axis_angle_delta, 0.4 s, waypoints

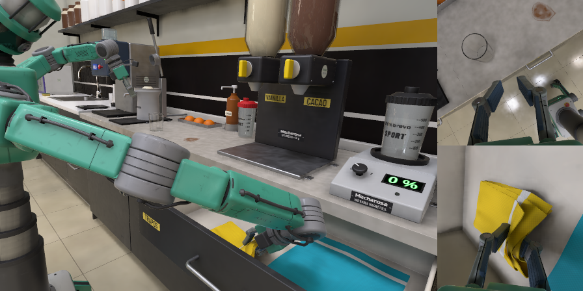R 496 -572 756, 3 72 -70, 6 -70 -71, 4. L 519 244 1100, 44 -12 -89, -27 -96 0, 26. Base. Camera 21 -980 1188, 63 74 -25, 77 -64 4

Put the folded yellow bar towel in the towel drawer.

right position: 0.1 -0.7 0.2; rotation: -1.00 -0.04 -0.04 0.9; gripper: 1.9
left position: 0.0 0.0 0.0; rotation: -0.52 -0.85 -0.03 0.6
base: 0.0 0.0 0.0
